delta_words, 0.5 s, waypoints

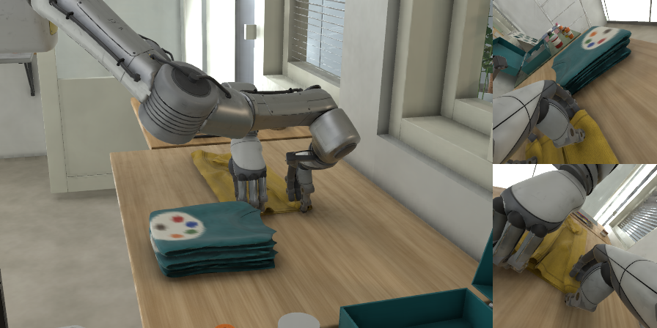R 121 512 1227, -4 99 13, -27 -14 95, 32, tips 15 26 134, 25 75 136, 7 75 135, -11 76 131. L -3 514 1197, -2 100 7, -27 -7 96, 33, tips 15 -26 134, 25 -75 135, 7 -75 135, -11 -75 132. Base. Camera 532, 0 33 94, 100 -1 0

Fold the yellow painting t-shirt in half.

R left 1 down 2 away 5 tipnear 1 close 18t501508500i500489499m500490500r500490500 L left 1 down 1 away 6 tipnear 1 close 16t502491500i500508500m500510500r500512500 B500500500
